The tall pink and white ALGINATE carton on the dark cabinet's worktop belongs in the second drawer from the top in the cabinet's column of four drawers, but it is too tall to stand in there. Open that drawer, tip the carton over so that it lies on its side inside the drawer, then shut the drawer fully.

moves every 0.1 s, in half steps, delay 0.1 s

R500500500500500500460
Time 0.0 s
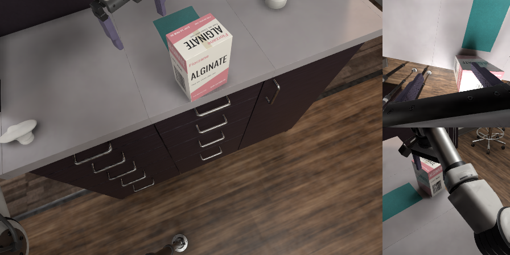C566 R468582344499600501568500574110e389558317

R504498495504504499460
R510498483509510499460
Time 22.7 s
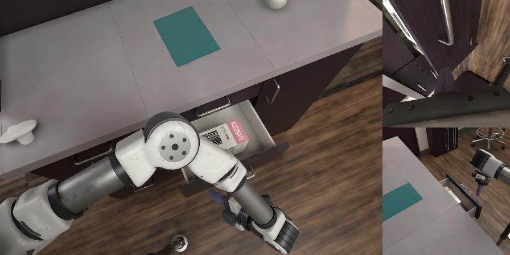C566 R503680273432555548523578442006e484593285

R502500499497500500487
R498508501
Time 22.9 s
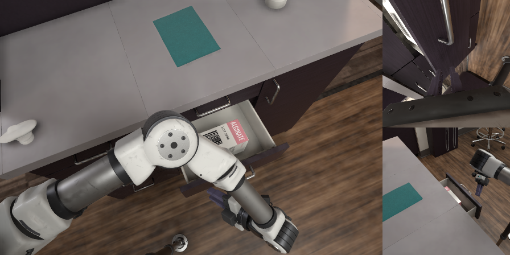C566 R503680273432556547523578441018e484592285

R495522506
R491530514
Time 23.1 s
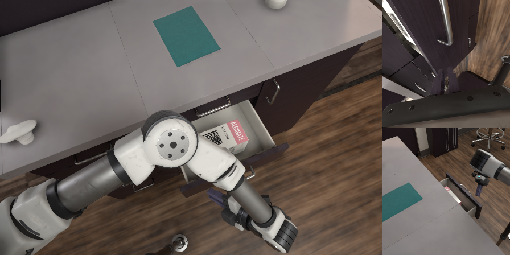C566 R503681274432556547523577441002e484592286

R488530524
R483522535
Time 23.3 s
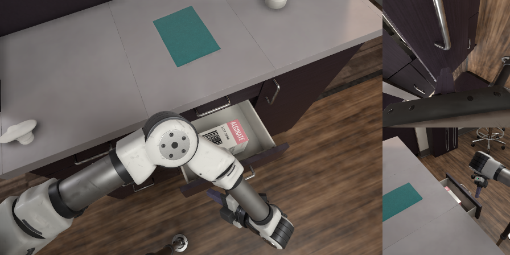C566 R502685276432556547523577441000e484594286

R480512544500502497500
R477504557501508494500
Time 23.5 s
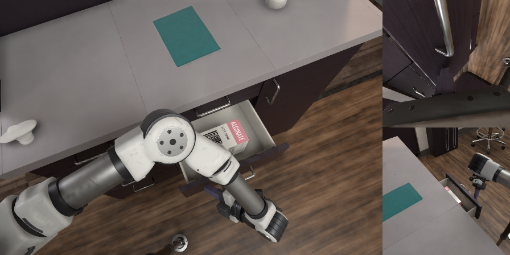C566 R500687279432556547523577441000e482595288

R469504580502512489500
R465504590502514486500
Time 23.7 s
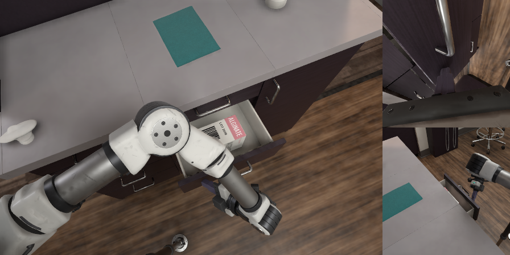C566 R498687285435558550523577440000e480593291

R463506594502516486500
R464504593502516486500e438480560
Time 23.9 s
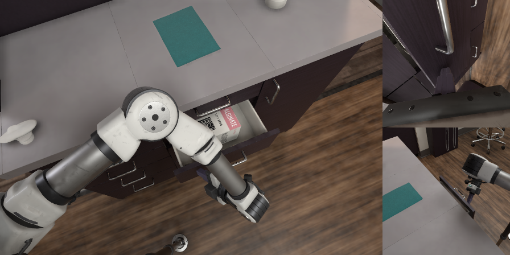C566 R494687295442561554524576439000e475589297

R464504593502516486500e425492567
R466504592502516486500e415498567
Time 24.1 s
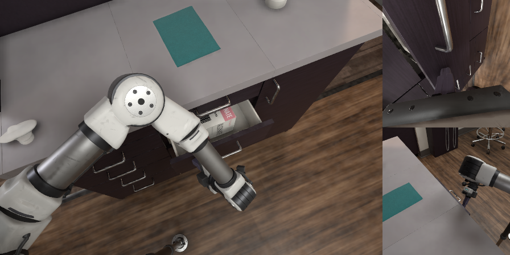C566 R491687302447563557524575439000e469586303

R466504592502516486500e415496560
R468504585503514488500e417504553
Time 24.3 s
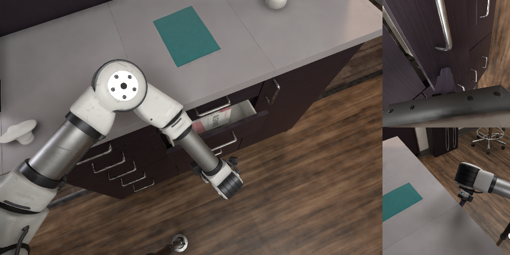C566 R486687314456565561524574438000e460586310

R473504574502510489500e428498540
R479502555501506492500e447498526
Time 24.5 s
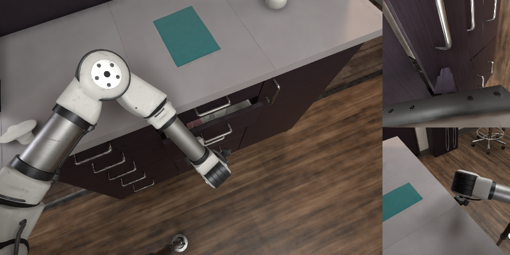C566 R484688320461566564524574437000e451586316

R484502542e461502518
R488502531e471508514
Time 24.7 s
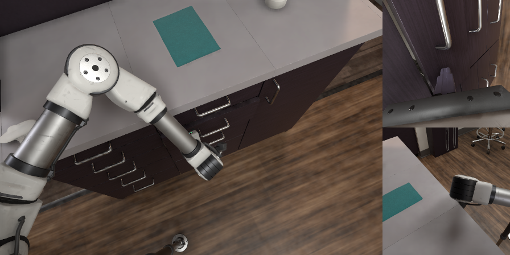C566 R482688326465567565524574437000e445585319

R491502524e478514511
R493502518e481508509
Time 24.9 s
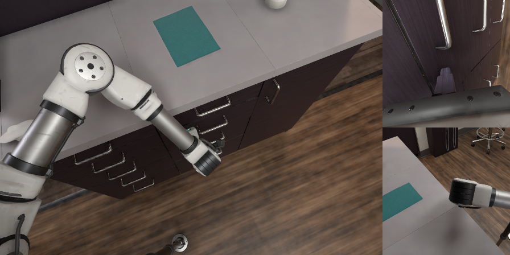C566 R480688330465567565525574437000e442586320

Re491506504
hold
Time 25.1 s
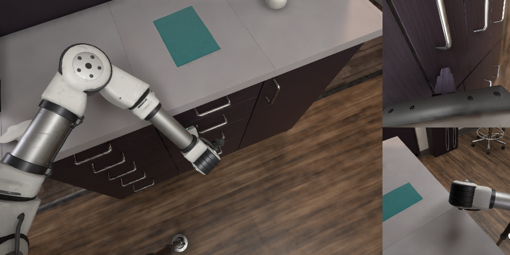C566 R480688330465568565524573437000e440587321

hold
R497500510501500502540
R500500497501500502540
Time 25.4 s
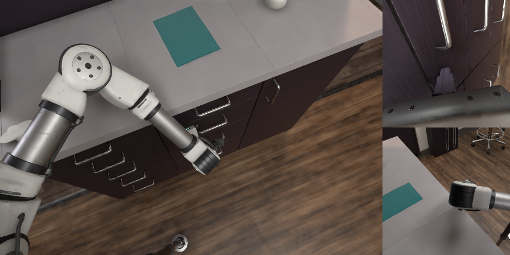C566 R480688330465568565524573437000e440587321

R507498480503498500540
R521492450499498498540
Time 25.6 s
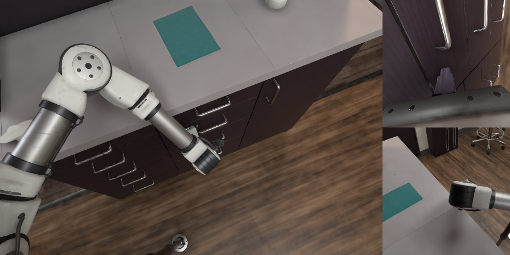C566 R480688330465567565524574437000e440587321

R530482429494500499540
R533468419488500497540
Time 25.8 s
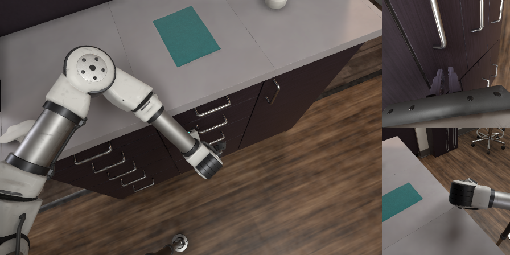C566 R482687325465568565525573437019e443588320

R531456418481500491540
R529448424477500489540
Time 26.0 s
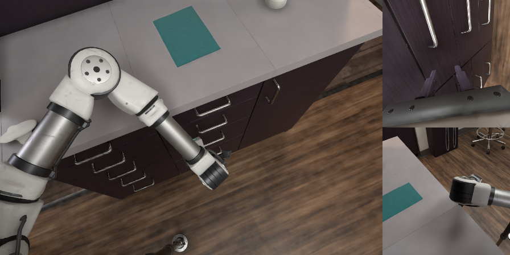C566 R486684316466571562525570434048e445587319

R526446434476500491540
R519456451480500493533
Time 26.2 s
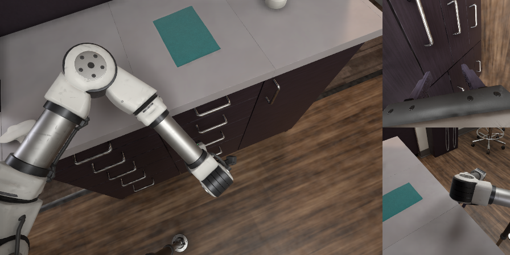C566 R489678308469577556528563428077e445584319

R512472469486500495500
R507486485
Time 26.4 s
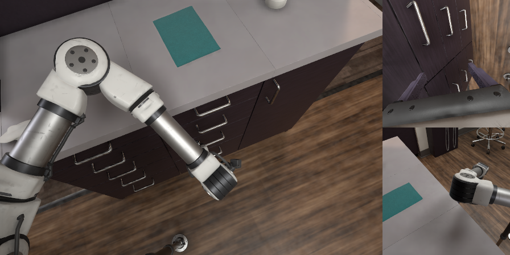C566 R491673302472582550530557423105e443582319

hold
R502500499498500501500
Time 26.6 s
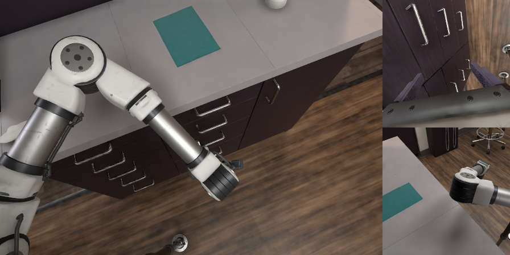C566 R492672300473584547530554422110e443581319

hold
hold
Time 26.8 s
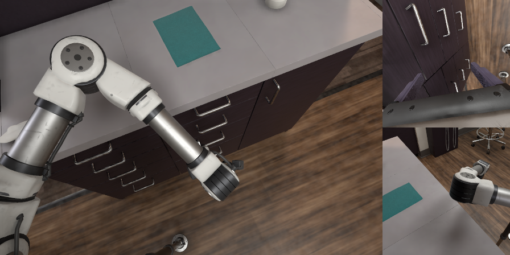C566 R492671300472584547530554421110e443581319

hold
hold
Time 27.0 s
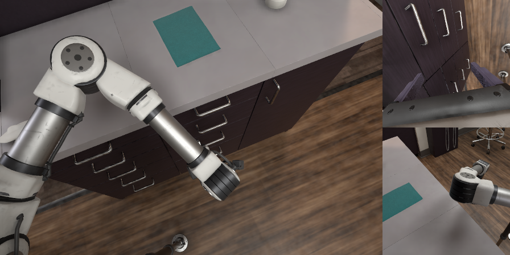C566 R492672300472584547530554421110e443581319

hold
hold
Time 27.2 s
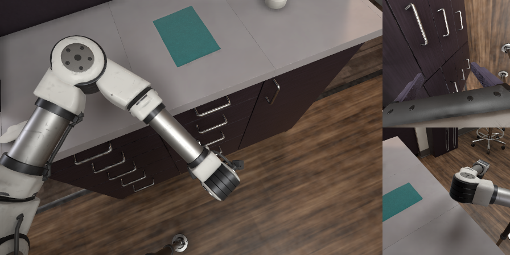C566 R492672300472584547530554421110e443581319

hold
hold
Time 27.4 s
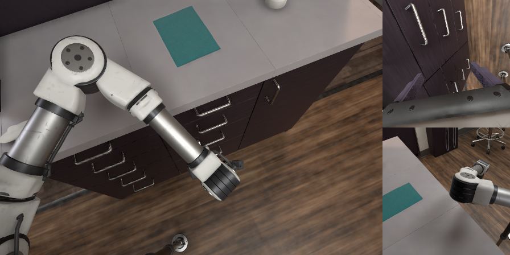C566 R492672300472584547530554421110e443581319

hold
hold
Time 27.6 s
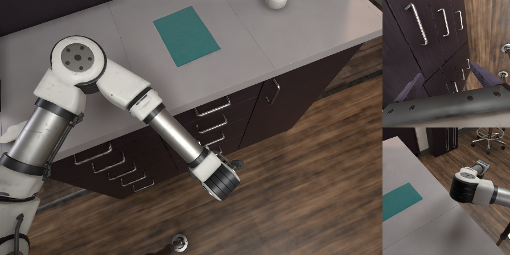C566 R492672300472584547530554421110e443581319

done
